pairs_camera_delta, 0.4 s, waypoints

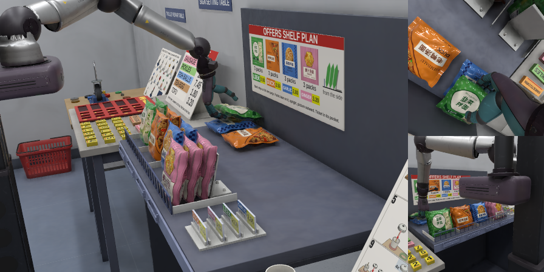R 89 -105 1801, 78 48 40, -54 84 5, 60, tips 15 9 125, 21 84 125, 4 85 125, -12 85 121, -27 87 109. Base. Camera 527, -8 -95 -30

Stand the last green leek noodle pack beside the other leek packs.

rotation rx=+0.0 ry=-0.1 rz=+0.2 grip=-13 thumb thumb_x=+0 thumb_y=+6 thumb_z=+0 index index_x=+0 index_y=-8 index_z=+0 middle middle_x=+0 middle_y=-8 middle_z=+0 ring ring_x=+0 ring_y=-8 ring_z=+0 little little_x=+0 little_y=-3 little_z=+0 | base forward=+0 left=+0 turn_left=+0.0
